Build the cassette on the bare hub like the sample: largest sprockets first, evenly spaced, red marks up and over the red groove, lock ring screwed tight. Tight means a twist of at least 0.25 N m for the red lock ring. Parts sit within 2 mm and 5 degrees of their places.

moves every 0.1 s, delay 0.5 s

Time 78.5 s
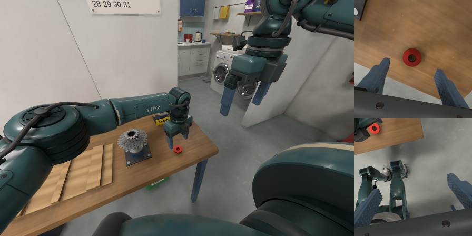C538 R545547319500600500591500542110e612510292 L503608338500600500576500565075e449540287

hold
L500502499500500500479
L500504499
L500508499
L500510499
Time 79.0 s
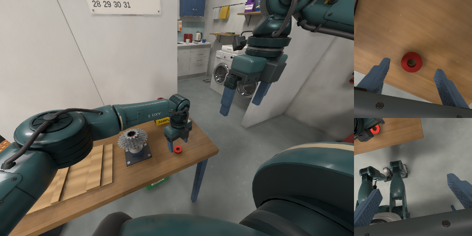C538 R545547319500600500591500542110e612510292 L503611338500600500576499565075e449542287

L500511499
L500511499
L500509499
L500506500
hold
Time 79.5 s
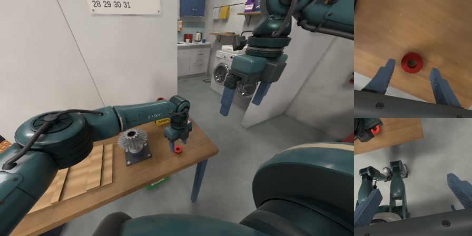C538 R545547319500600500591500542110e612510292 L503613337500600500576500565054e449543287

hold
hold
L500500500500500500460
L500500500500500500460
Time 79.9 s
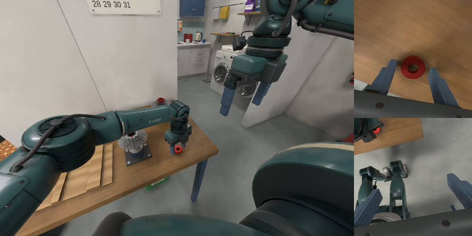C538 R545547319500600500591500542110e612510292 L503617337501600500576499565054e449545287

L500500500500500500460
L500500500500500500460
L500500500500500500490
L500500500500500500490
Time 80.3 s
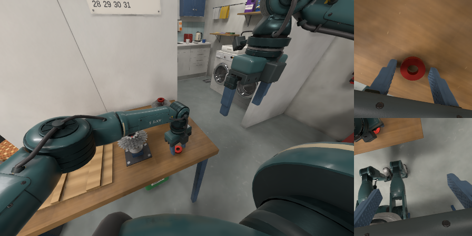C538 R545547319500600500591500542110e612510292 L503618337500600500576499565054e449546287

L500500500500500500490
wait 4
L500494500
L500486500
L500474500
L500464500500499500500
L497457500500496500500
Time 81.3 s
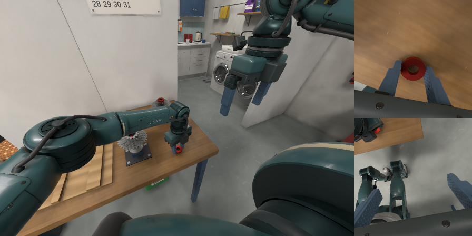C538 R545547319500600500591500542110e612510292 L503618337500600500576499565038e449546287

L495455499500494500500
L492458499500491500500
L490464499500490500500
L488473499500489500500
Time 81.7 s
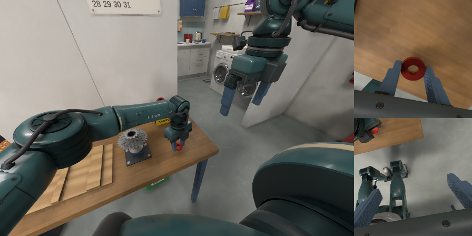C538 R545547319500600500591500542110e612510292 L503608337500600501576499565038e448540287

L486479498500488500500
L482483498499486500500
L478485498499484500500
L475488498500482500500
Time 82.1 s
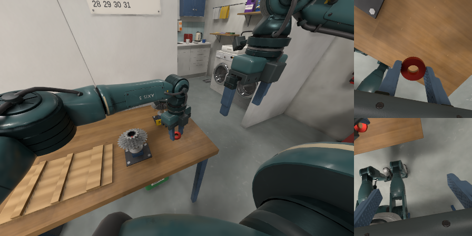C538 R545547319500600500591500542110e612510292 L500592337501600501569499572038e445532286

L474490498500481500500
L473492498500481500500
L472492497500481500500
L472493497500481500500
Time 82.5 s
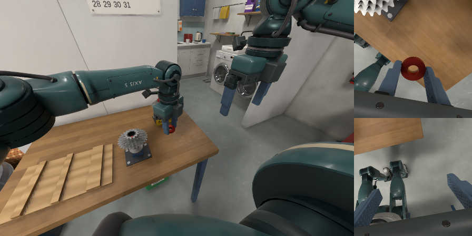C538 R545547319500600500591500542110e612510292 L492583336500600501552499586038e437525284

L473495498499481500500
L475498499499481500500e484493492
L478500499500482500500
L480501498500483501500
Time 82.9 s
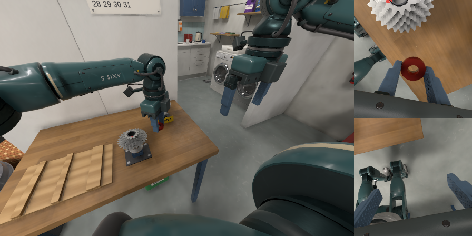C538 R545547319500600500591500542110e613510292 L481579335500600501526499597038e427522281

L480502498500483501500
L480504498500482500500
L481506498500482500500
L483508499500483500500
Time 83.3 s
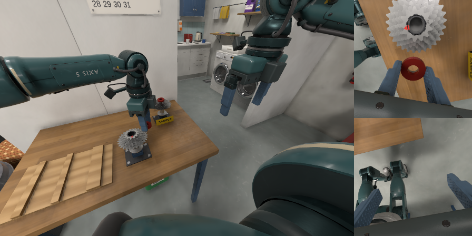C538 R545547319500600500591500542110e613510292 L471577334500600501501499600038e421520279

L484508499500485500500
L487507499500488500500
L491505499500492500500
L496504500500496500500
